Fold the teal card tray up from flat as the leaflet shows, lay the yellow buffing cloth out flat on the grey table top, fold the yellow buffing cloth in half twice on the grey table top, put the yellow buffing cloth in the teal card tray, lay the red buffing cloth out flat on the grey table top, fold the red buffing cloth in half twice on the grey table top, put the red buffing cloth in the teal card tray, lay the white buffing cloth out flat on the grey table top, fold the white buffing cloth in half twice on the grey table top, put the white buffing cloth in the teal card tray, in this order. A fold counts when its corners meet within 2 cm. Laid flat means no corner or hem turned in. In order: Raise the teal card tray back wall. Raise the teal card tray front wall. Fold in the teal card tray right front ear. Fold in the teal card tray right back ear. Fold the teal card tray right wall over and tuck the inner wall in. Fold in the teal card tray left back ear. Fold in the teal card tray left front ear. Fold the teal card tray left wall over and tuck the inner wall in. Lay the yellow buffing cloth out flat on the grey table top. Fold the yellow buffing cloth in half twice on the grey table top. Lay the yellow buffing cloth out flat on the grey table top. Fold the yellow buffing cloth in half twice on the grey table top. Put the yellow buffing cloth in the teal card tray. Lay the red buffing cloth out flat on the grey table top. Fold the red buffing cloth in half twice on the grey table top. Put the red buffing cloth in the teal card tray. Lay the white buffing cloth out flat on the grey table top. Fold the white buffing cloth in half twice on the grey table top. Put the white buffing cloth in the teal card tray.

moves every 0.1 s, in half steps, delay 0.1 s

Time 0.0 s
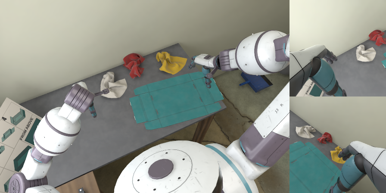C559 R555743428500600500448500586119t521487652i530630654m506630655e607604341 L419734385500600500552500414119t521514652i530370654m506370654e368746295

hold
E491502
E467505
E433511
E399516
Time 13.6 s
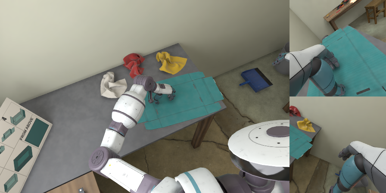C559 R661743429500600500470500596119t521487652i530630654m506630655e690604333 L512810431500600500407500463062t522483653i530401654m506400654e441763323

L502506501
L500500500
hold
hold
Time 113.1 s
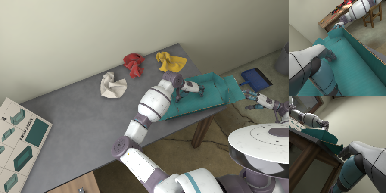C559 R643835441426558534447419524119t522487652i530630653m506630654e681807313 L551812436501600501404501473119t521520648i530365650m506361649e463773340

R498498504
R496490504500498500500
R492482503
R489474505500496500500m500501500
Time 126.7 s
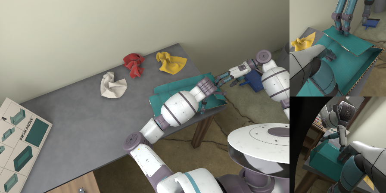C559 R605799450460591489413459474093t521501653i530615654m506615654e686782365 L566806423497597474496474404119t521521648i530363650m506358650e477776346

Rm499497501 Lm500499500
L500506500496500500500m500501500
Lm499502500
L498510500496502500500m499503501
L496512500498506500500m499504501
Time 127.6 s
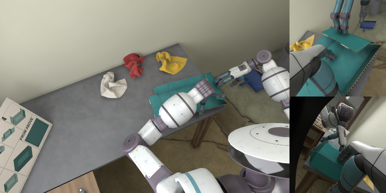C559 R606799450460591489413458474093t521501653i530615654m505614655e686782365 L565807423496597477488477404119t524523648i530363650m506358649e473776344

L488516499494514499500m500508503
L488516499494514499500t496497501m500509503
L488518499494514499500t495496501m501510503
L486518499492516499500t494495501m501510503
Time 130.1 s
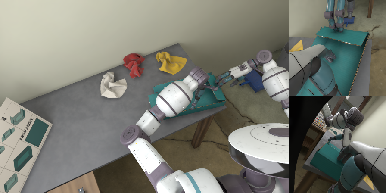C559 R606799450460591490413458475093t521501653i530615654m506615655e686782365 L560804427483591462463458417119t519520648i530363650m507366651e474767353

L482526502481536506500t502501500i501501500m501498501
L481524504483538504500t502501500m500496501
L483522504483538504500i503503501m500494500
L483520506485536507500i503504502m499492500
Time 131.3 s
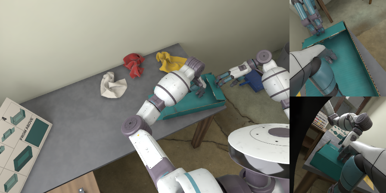C559 R606799450460591489413459475094t521501653i530615654m505617655e686782365 L552803435457588480419453466119t521521648i532366651m506370652e476758360

L492518517494536503500m499478495
Rm500501500 L496518518496536504500i498498500m498477495
L500518518496536504500i498497499m498476494
L502518518496536504500m498475494
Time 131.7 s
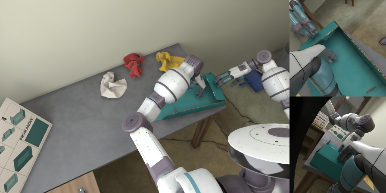C559 R606799450460591489413459474094t521501653i530615654m505616654e686782365 L550803438454588491412453488119t522521648i531366651m507369651e477755363

Rm500500501 L502518518496536504500m498475493
L504520519497536506500m499475494
L504520519497536506500m499476493
L504520519498536504500m499476494
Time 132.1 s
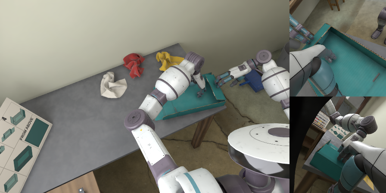C559 R606799450460591489413459474094t521501653i530615654m506616654e686782365 L550803443454589503412454511119t522521648i530363650m506365650e480752365

Rm500500501 L506520517496536504500
Rm500499501 L508518517497536506500m499476494
L510518515497536506500m499477493
L513520513499536506500
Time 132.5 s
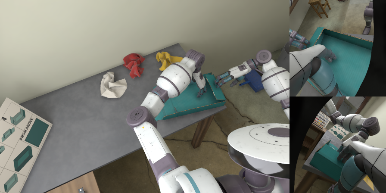C559 R606799450460591489413459474094t521501653i530615654m506616655e686782365 L550803447458589514417455534119t522521648i530363650m506362650e483750368

L513520513499536506500
Rm500498500 L513520513499536506500
L513520513499536506500m500481494
L513520513499536506500m500482495
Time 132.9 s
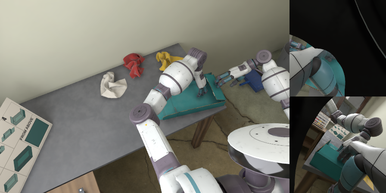C559 R606799450460591489413458474094t521501653i530615654m506616655e686782365 L552803450464590525428456553119t522521648i530363650m505360650e486748370

L515520512499536506500
Rm500497500 L515520512500536504500m501484496
L513520509496532502500
L507522509492524499500m501485496
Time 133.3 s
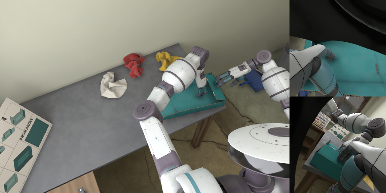C559 R606799450460591489413458474094t521501653i530615654m506616654e686782365 L555803454472591532443458570119t522521648i530363650m505359649e490746373

Rm500497501 L501524506488510495500m501487497
L492526503483494492500m501488497
Rm500496501 L490522501483488492500m501492498
L492516501486488495500m501496499
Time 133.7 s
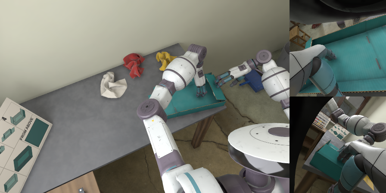C559 R606799450460591489413458474094t521501653i530615654m506616654e686782365 L555806455482596521444472578119t522521648i530363650m506351648e496746374

L496510500492492497500m500500501
Lm500503502
Rm500495500 Lm500505502
Lm499507502
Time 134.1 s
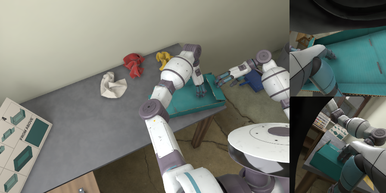C559 R606799450460591489413458474094t521501653i530615654m506616655e686782365 L555807454484598515440478577119t522521648i530363650m506349648e497746375

Lm499509502
L498506504m499511502
Rm499496501 L498510504m500512502
Rm499496501 L498512504m500511502
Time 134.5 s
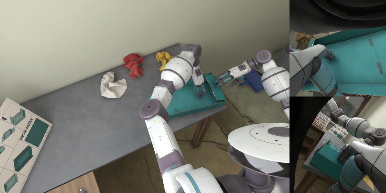C559 R605799450460591489413458474093t521501653i530615654m506615654e686782365 L555807455484598515440478577119t522521648i530363650m505357649e497746375

L498512502m500510502
Lm500509502
L498512504m500509502
hold
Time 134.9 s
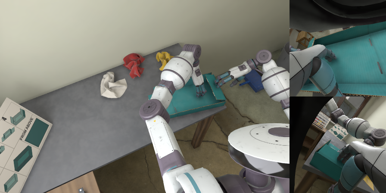C559 R606799450460591489413458474093t521501653i530615654m505615655e686782365 L555808454485598515440479577119t522521648i530363650m505362649e497747375

Rm500496500 L498512504m500508503
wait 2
L496512504
L496514504504496504500
L494514501506494505500m501507503
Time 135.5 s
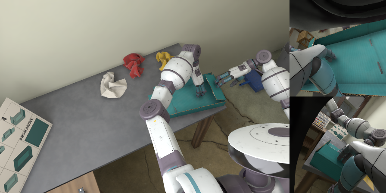C559 R605799450460591489413458474093t521501653i530615654m505614654e686782365 L555808454486598514440480577119t522521648i530363650m506363650e497747374

Rm501497500 L492514499506490505500
L490514497507488507500m500507503
L488516497507486507500
L490516497507486507500
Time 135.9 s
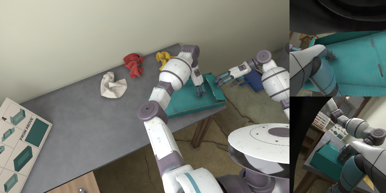C559 R605799450460591489413458474093t521501653i530615654m506614654e686782365 L554808454485598515435479573119t522521648i530363650m506363650e495748373

L490516499507486507500
L490516497507486509500
L488516497505486509500m499507503
Rm500498501 L488518497505486507500t501499500m499507503
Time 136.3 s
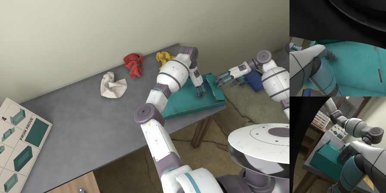C559 R605799450460591489413459475093t521501653i530615654m506614654e686782365 L553807452484597515429478567119t521521648i530363650m507363651e491750371

L488518497505484507500m499507503
L490518497505484507500
L490518497503484508500m498507502
L490518497503486508500
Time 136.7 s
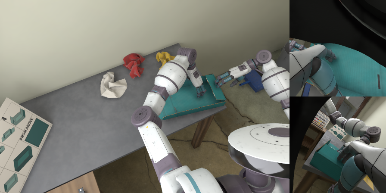C559 R606799450460591490413459475093t521501653i530615654m506614655e686782365 L552807451483598514422478559119t521520648i530363650m507363651e487753368

L490516497503484506500
L490516497503484506500
Rm500498500 L490516499503486506500t503500500
Rm500499500 L492516501503490508500m498506502
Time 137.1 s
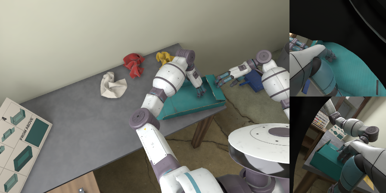C559 R606799450460591489413459474093t521501653i530615654m506614655e686782365 L551807449482598512418478552119t520520648i530363650m506363651e485754367

hold
L494516501m497507503
Lt504500501
hold
Rt500502500i500497500m500497500 Lt505500501
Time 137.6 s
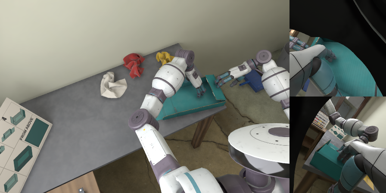C559 R606799450460591489413459474093t521501653i530615654m506614654e686782365 L551807449482598512416478550119t519521648i530363650m506363651e484754366

R496506502t501503500m500499500
R492506501t501507501i500495501m500497500 Lt506499501m498506502
R490506499t500510501i500493501m500496500 Lt506498501
R490506499498502498500t500507500i500495500
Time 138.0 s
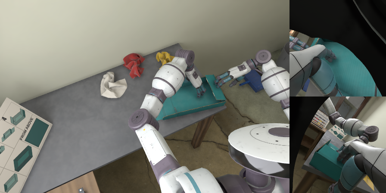C559 R605799450460591489413459474085t522506654i530611655m506612654e686782366 L551807449481598512416478550119t520523648i530363650m506363651e484754366

R490506499t500506500i500496500m500497501 Lt506497501
R490506499i500497500m500498501
R490506499t500506500i500494500m500496501
R490506499500502498500t500504499i500496499m500498500 Lt506498501
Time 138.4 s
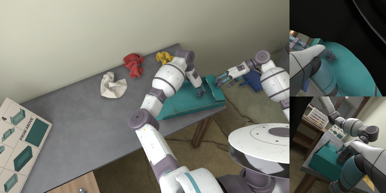C559 R603798449460591489412459475071t522514654i530605655m506606654e685782365 L551807449482598512417478551119t521521648i530363650m506363651e484754366

R490506499t500506499i500494499m500497500
R490508499m499497500 Lt506498501m498506501
R488508499t500506499i500494500m500496500
R488508499498502496500t500504500m500497501
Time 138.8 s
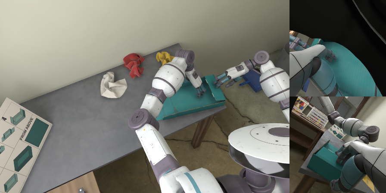C559 R601798449460591490412459476059t522520653i530599654m506600653e685783365 L551807449481598512417478551119t521521648i530363650m506362650e484754366

R490506499t500506500i500495501m500496501 Lt506498501
R490508499t500503500i500497500 Lm498507503
R490508499t500506500i500496500m500496500 Lt507497501
R490508499t500503500m500497500
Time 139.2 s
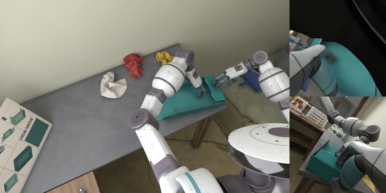C559 R599798448461591489412459477045t522527653i530591654m506594654e684783365 L551807449481598512417478551119t521521648i530363650m506362650e484754366

R488508499500502498500t500505499i500496500m500497500 L496518502
R490508499t500496501i500503501m500499501 L496518502
R494510501 Lt506499501
R496510502i500507502
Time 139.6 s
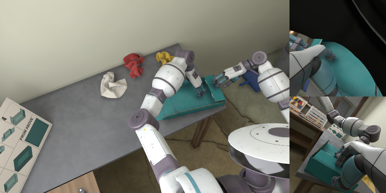C559 R598797448461591490411460477044t522526653i530591654m506591654e684783365 L551807449482598512417478551119t522520648i530363650m506362650e484754366

Ri500502501 Lt505499501
Rm499501501
Ri500499499
R496510502i500499499m499502501
R492512503
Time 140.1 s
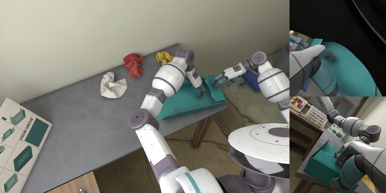C559 R597797447461591490411460477046t522525654i530592655m506590654e684784365 L551807449481598512417478551119t522522648i530363650m506363650e484754366

R490514503498500496500 Lm497507503
R490514501
R490514499500500496500m500503502
R490514499500500496500 Lt505497502
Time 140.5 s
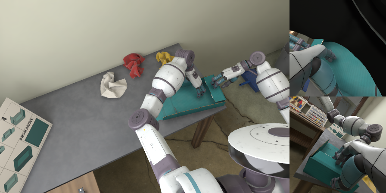C559 R596798447462592490411461477046t522525654i530592654m505591654e683784366 L551807449482598512417478551119t522522648i530363650m506363651e484754366

R490514499500500496500m500503502
R490512501500500496500i500499500m500501501 Lt505496502
R492512501501500494500
R494512503501500492500t500501500 L496518504
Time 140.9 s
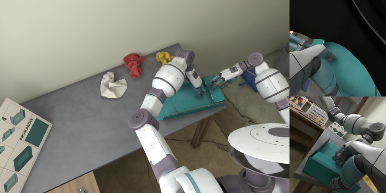C559 R594800447464593491410463477047t522525654i530591654m506593655e682784366 L551807449481598512417478551119t522522648i530363650m506363651e484754366

R498512502501502488500i500499500m500497499 Lt505495501
R498512502501502486500t500502499i500499500m500499499 L496516502
R498510502503500486500t500504499m500498499
R500510502503500486500t500507499i500497500m500497500 L496516502
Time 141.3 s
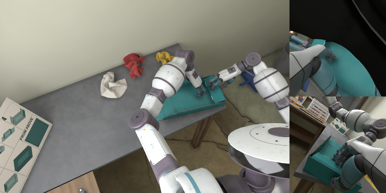C559 R593801447471595492408470477045t522526653i530590654m506592654e683783367 L550807449482598512417478551119t522520648i530363650m505363651e484754366

R500510502504500484500
R500510502504500484500m500498500 Lt504498501m498507502
R500510502501500486500 L496518502
R502512502501500486500 Lt503499501
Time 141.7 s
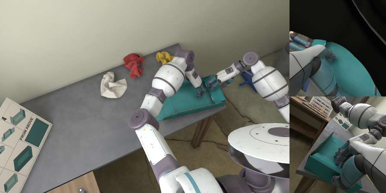C559 R593802447481598495405480476037t522532653i530588654m506591654e683781369 L550807449482598512417478551119t522519648i530363650m505363651e484754366

R502514502503500486500 Lm499507502
R502516502503500486500 Lt503499501
R500516502503500486500 Lt503499501
R502514504503500486500
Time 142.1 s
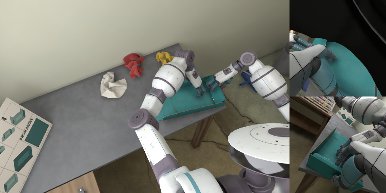C559 R594804447490599497404489475036t522533652i530588654m506590654e683779370 L551807449481598512416478550119t522521648i530363650m505363651e484754366

R504514502503500488500
R504512502501500490500
R506514503501500490500t500502500i500498500m500497500 L496516502503496506500t504496501m499506502
R506512505501500490500
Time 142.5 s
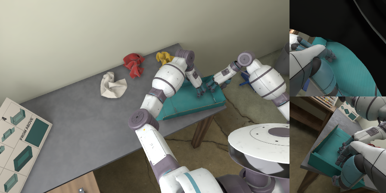C559 R595805447497600499403497475036t522533653i530588654m506590654e683778372 L551807449481598512416478550119t521522648i530363650m506363651e484754366

Rt500502500i500497500
R504506502t500502500i500497500m500498500
Rt500502500 L496516502
Rt500502500i500497500m500498500
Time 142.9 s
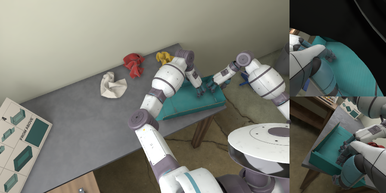C559 R595806447501600499403501475031t522535653i530586654m506587654e683777373 L551807449482598512416478550119t522520648i530363650m506363651e484754366

Rt500502500i500496500m500498500
Rm500498500 Lm498506502
Rt500502499i500496499m500497499
Rt499502500i500496499m500497500 Lt503498501
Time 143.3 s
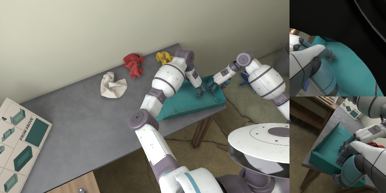C559 R595806447501600499403501475027t522537653i530584655m506585654e683777372 L550807449482598512416478550119t522520648i530363650m506363650e484754366

hold
Rt500501500 Lt503499501
Rt500502500m500498500
Ri500496500 Lm499505502
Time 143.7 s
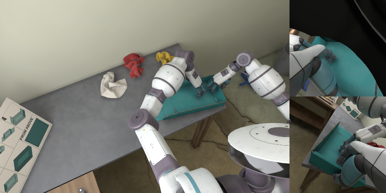C559 R595806447501600499403501475024t522539652i530583654m506584654e683777372 L550807449482598512416478550119t521521648i530363650m506363650e484754366

hold
Rt500501499i500496499m500497499
Rt500502499i500495499m500497499
Rt500503499i500495499m500497499 Lt503497501m498505502
